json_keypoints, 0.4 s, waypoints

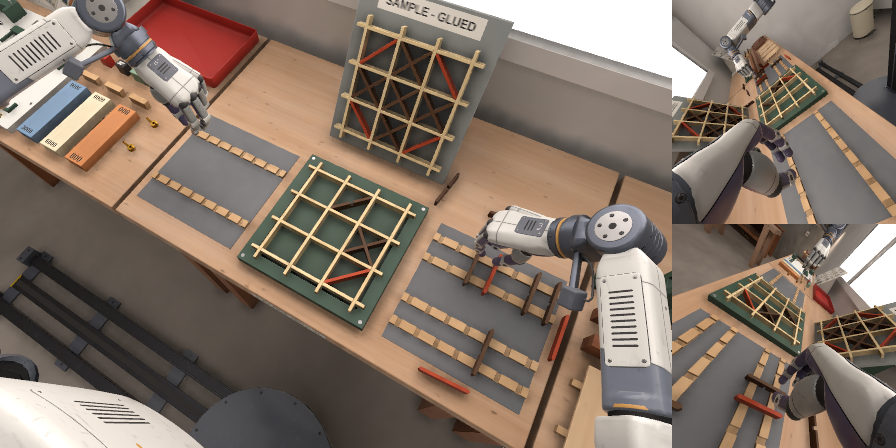R 614 -260 64, -1 8 -100, 6 100 8, 5, tips 15 33 124, 16 61 126, 6 43 74, -10 40 66, -22 39 60. L 550 348 139, 0 0 -100, -2 100 0, 17, tips 15 -31 124, 24 -62 125, 6 -62 125, -10 -40 66, -21 -39 59. Camera 262 -197 740, 36 27 -89, 52 -85 -5
{"right": {"points": [615.0, -269.8, 183.7, 613.3, -272.2, 63.1, 614.6, -247.6, 65.2], "thumb": [15.3, 32.5, 124.2], "index": [15.6, 61.1, 125.5], "middle": [6.5, 43.3, 73.9], "ring": [-10.0, 39.9, 66.4], "little": [-21.6, 39.2, 59.8]}, "left": {"points": [550.0, 349.0, 258.6, 549.7, 366.7, 138.5, 550.3, 330.2, 138.7], "thumb": [14.9, -30.8, 124.3], "index": [23.8, -62.2, 125.2], "middle": [6.5, -62.4, 124.7], "ring": [-10.0, -39.9, 66.4], "little": [-21.5, -39.2, 59.4]}}

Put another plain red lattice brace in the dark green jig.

{"right": {"points": [622.3, -291.9, 165.6, 620.5, -294.4, 45.0, 623.1, -269.8, 47.0], "thumb": [15.4, 32.6, 124.2], "index": [15.1, 61.7, 125.6], "middle": [6.4, 43.4, 74.1], "ring": [-10.1, 39.8, 66.4], "little": [-21.2, 39.0, 59.2]}, "left": {"points": [550.4, 349.0, 258.4, 549.9, 366.7, 138.3, 550.5, 330.4, 138.5], "thumb": [14.8, -30.9, 124.3], "index": [23.9, -62.6, 125.4], "middle": [6.5, -62.3, 124.8], "little": [-21.1, -39.1, 59.0]}}
